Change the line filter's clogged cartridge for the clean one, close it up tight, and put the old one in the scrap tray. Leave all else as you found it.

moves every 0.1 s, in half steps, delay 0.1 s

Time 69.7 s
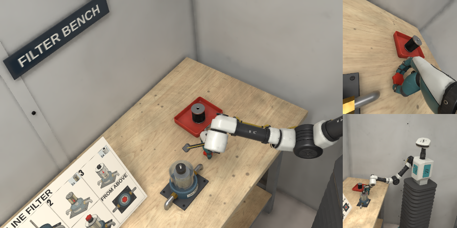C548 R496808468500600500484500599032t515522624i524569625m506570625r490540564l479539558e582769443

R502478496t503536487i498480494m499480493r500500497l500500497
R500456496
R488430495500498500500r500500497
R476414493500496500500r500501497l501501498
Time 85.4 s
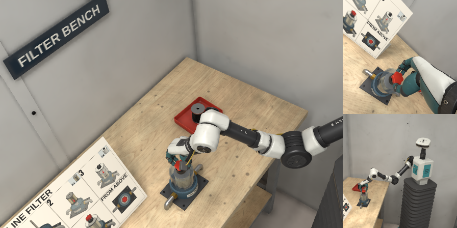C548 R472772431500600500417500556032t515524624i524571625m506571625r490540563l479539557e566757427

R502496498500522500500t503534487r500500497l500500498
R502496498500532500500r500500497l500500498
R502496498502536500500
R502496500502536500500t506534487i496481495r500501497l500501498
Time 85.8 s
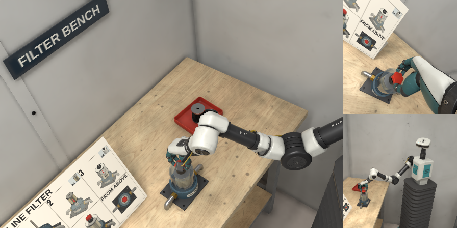C548 R472772431500600499427501568031t512524624i526570625m505570625r490540560l479540554e564755424

R502496500500536500500
R502496500500536500500
R502496500500536500500t509535487r500501499l500501498
R502496500502536500500
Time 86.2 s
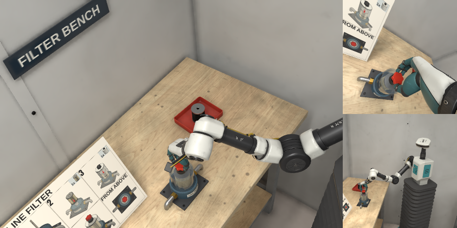C548 R472772431500600499446501584031t511524624i525570625m505570625r490541557l478541552e561751420

R504496500502536500500
R504496500500536500500t510535486r500501499
R504496500500538500500
R504496500500532500500
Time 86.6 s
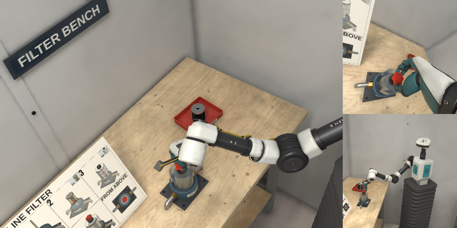C548 R471772431500600500468500595031t511524624i526570625m505570625r490542556l478542551e558745418

R504496500500522500500t512535487r500501499
R504496500500516500500
R504496500500514500500t514535486i495481494
R502496500500514500500
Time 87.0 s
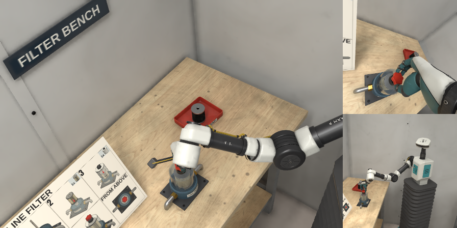C548 R472772431500600500483500598031t510524624i525570625m506570625r490543556l478542551e556742418

R502496500500514500500t515536486m500484494
R502496498500514500500
R502498498500514500500
R502498498500514500500
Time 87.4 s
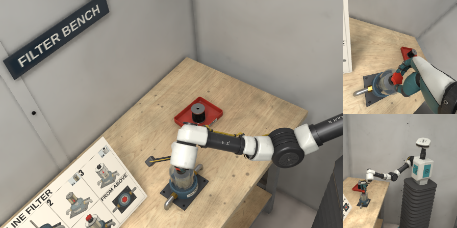C548 R472772431500600500491500600031t510524624i523570625m506569625r490543555l478542551e554739418

R500498498500514500500t517536486
R500498498500514500500
R500496498500514500500
R500498498500514500500
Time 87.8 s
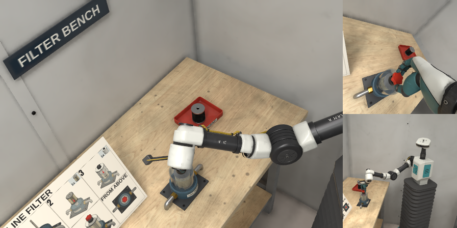C548 R472772431500600500499500600031t510524624i523570625m507569625r490543555l478542551e552735419

R500498498500496500500t518536485
hold
hold
Rt518537485
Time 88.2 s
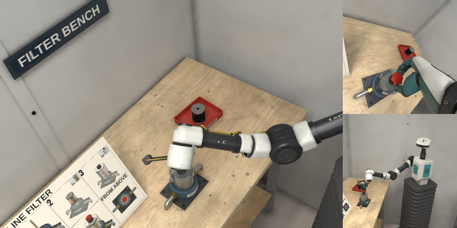C548 R472772431500600500497500600031t511523624i523570625m507569625r490543555l478542551e553736419

hold
R500496498t512523494i498488497m499490497
Rt501504500i500498500m500498500
R500494498t499499500i500502500m500502500
Rt500497500i500504500m500504500
R502486496500500500500t502492499i500508500m500508500r500499502l500499501
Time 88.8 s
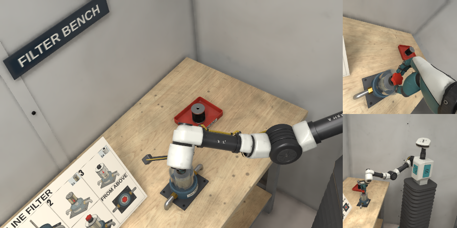C548 R472772431500600500498500600037t510520624i523572625m506571625r490543555l478542551e553736419

R504466498500496500500t504486499i500513500m500514500r500497503l501497503
R502450496500488500500t504491500i500508500m500509500r500498506l501498505
R500444494500476500500t502485500i500515500m500516500r500499504
R497448490500470500500t501484500i500515500m500518500r500500503l500500505
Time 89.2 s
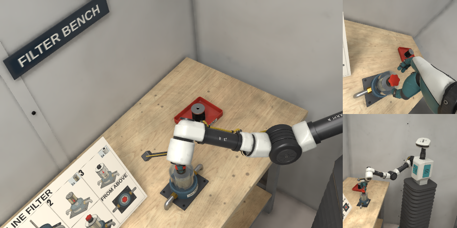C548 R471764431500600500489500599063t514507624i523585626m506585625r490540561l479539555e553736418

R495454488500466500500t501486500i500513500m500515500r500501504
R493460486500466500500i500508500r500500504
R491466485500466500500l500500502
R491468483500466500500r500500502
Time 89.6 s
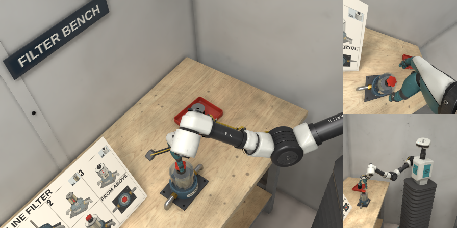C548 R470756429500600499466501594092t515493624i523600626m506600625r490540565l479539559e554738418

R491466485500466502500
R489464483500466502500
R487464481500466500500
R487464481500470500500
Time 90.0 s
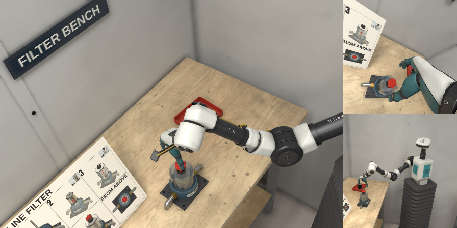C548 R467749426500600499444501583092t515493624i523600626m506600625r490541566l478539559e553737418

R489472485500478500500
R493480488500486500500
R498490492500492502500
hold
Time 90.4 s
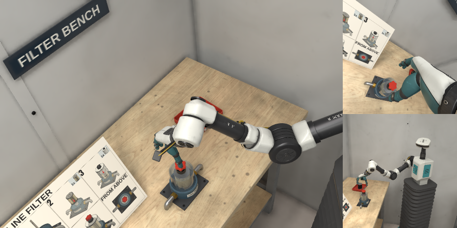C548 R465745424500600499435501576092t515493624i523600626m506600625r490541566l478539559e552735419

R502498498500500500500
R502496498
hold
hold
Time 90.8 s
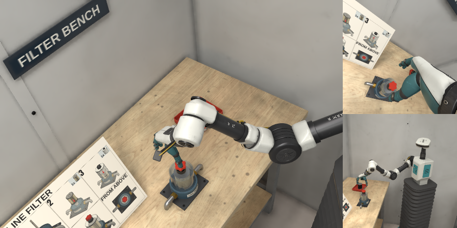C548 R465746424500600499435501576092t515493624i523600626m506600625r490541566l478539559e552735419

hold
hold
hold
hold
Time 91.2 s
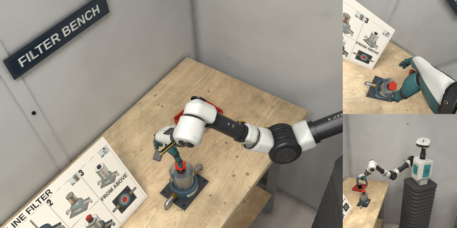C548 R465746424500600499435501576092t515493624i523600626m506600625r490541566l478539559e552735419

hold
hold
hold
hold
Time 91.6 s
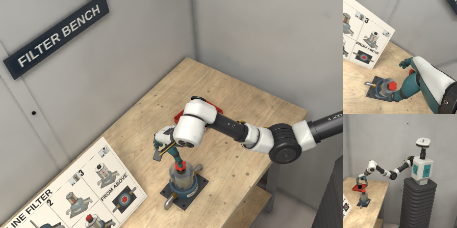C548 R465746424500600499435501576092t515493624i523600626m506600625r490541566l478539559e552735419

done
